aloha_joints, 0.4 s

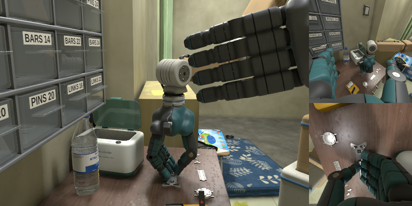R joints 33 5 56 7 -88 57, 572 -224 34, -2 -1 -100, 63 -77 -1, 0, tips 0 -13 181, 43 12 183, 14 12 183, -14 12 183, -43 12 183. L joints 41 13 59 89 -84 16, 639 14 342, 6 -97 -24, -99 -9 10, 156, tips 0 97 180, 43 -93 183, 14 -93 183, -14 -93 183, -43 -93 183. Torso joints 648. Camera 1039 292 361, -60 -77 -20, -79 61 0
[0.711, 0.232, 1.031, 1.556, -1.462, 0.283, 1.00, 0.000, 0.097, 0.180, 0.043, -0.093, 0.183, 0.014, -0.093, 0.183, -0.014, -0.093, 0.183, -0.043, -0.093, 0.183, 0.575, 0.094, 0.970, 0.120, -1.532, 0.993, 0.00, 0.000, -0.013, 0.181, 0.043, 0.012, 0.183, 0.014, 0.012, 0.183, -0.014, 0.012, 0.183, -0.043, 0.012, 0.183, 0.648]

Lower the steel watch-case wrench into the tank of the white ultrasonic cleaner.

[0.710, 0.232, 1.033, 1.556, -1.462, 0.283, 1.00, 0.000, 0.097, 0.180, 0.043, -0.093, 0.183, 0.014, -0.093, 0.183, -0.014, -0.093, 0.183, -0.043, -0.093, 0.183, 0.573, 0.094, 0.978, 0.119, -1.537, 0.994, 0.00, 0.000, -0.006, 0.178, 0.043, 0.010, 0.182, 0.014, 0.010, 0.182, -0.014, 0.010, 0.182, -0.043, 0.010, 0.182, 0.648]
